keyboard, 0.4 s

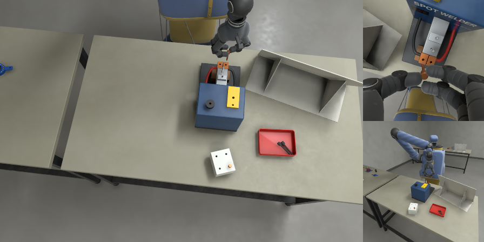R 173 981 621, 0 100 -1, -99 0 -15, 2, tips 0 -14 159, 15 13 161, -15 7 159. Base. Camera 1192, -1 95 32, 100 1 0

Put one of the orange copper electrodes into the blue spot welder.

> f24 s4 x2
